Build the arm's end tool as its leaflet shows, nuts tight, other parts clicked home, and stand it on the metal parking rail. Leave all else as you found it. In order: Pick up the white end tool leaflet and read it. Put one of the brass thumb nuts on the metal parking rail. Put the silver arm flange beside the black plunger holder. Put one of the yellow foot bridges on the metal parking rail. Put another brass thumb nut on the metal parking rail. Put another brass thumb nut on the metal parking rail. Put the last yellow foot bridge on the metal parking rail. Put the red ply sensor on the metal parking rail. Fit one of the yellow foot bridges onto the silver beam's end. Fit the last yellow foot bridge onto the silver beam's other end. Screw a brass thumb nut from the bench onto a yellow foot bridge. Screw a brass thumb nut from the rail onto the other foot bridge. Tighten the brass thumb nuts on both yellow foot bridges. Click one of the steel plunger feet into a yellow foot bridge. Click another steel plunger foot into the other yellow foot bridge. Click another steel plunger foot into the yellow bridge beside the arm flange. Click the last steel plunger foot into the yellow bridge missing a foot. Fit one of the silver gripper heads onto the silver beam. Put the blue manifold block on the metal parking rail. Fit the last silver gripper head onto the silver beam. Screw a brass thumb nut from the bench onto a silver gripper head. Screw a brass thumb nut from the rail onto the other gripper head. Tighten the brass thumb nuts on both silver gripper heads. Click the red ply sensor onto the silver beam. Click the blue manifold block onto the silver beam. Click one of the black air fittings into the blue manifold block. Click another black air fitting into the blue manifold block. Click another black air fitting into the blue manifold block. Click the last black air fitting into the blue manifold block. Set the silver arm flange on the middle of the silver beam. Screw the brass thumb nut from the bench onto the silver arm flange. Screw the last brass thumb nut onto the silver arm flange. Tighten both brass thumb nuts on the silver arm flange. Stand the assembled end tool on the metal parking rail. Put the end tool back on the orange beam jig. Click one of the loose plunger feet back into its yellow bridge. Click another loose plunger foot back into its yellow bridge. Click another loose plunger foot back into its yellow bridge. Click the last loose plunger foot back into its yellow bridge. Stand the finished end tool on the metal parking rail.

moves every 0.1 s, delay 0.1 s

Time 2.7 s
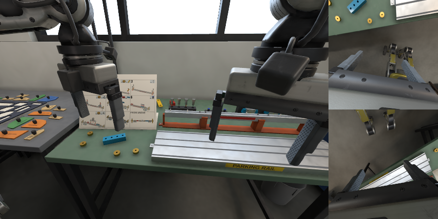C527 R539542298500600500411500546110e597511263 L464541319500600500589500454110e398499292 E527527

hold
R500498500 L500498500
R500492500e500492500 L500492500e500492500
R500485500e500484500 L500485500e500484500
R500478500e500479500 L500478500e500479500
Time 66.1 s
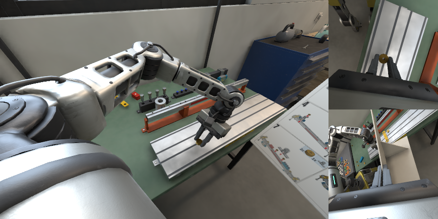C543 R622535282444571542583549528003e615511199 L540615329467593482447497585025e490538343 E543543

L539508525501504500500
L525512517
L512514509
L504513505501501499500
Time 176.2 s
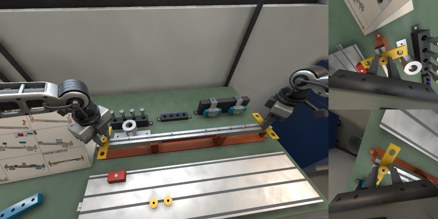C546 R605607335500600500432500427033e627538268 L446607316500600500555500583023e388532277 E493546

L500500500500558500500
L500500500500558500500
L500500500500557500500
L500500500500557500500
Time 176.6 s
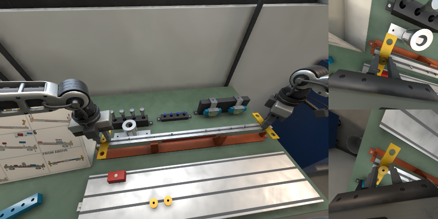C546 R605607335500600500432500427033e627538268 L446606316500600500599500513023e389531278 E493546

L500500500500558500500e501495501
L500500500500545500500
L500500500500523500500
hold
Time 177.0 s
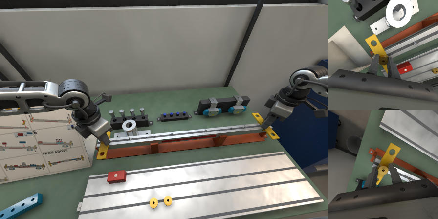C546 R605607335500600500432500427033e627538268 L446607316500600500580500440023e389529278 E493546

hold
hold
L500500500500500500515
L500500500500500500510
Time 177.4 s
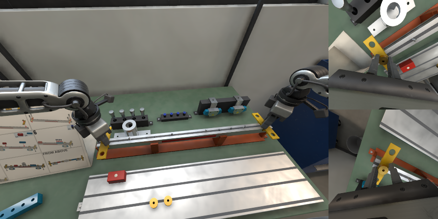C546 R605607335500600500432500427033e627538268 L446607316500600500576500435023e389529278 E493546

hold
hold
L500500500500487500500
L500500500500466500500
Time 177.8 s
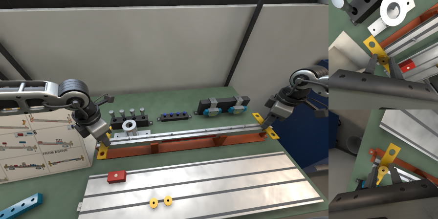C546 R605607335500600500432500427033e627538268 L446607316500600500577500437033e389529278 E493546

L500500500500451500500
L500500500500445500500
L500500500500444500500e499500499
L500500500500445500500
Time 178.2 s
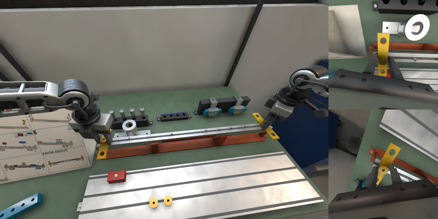C546 R605607335500600500432500427033e627537268 L446607316500600500600500503033e389531278 E493546

L500500500500445500500
L500500500500445500500
L500500500500445500500e500500500
L500500500500445500500
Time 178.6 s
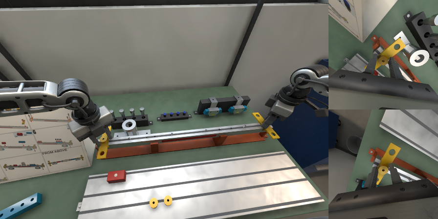C546 R605606335500600500432500427033e627537268 L446606316500600500567500575033e389531278 E493546

L500500500500444500500
L500500500500444500500
L500500500500445500500e500500499
L500500500500445500500
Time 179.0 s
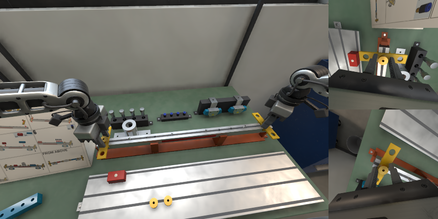C546 R605606335500600500432500427033e627538268 L446606316500600500501500600033e388532277 E493546

L500500500500445500500
L500501500500445500500
L500500500500445500500
L500500500500444500500e500500500
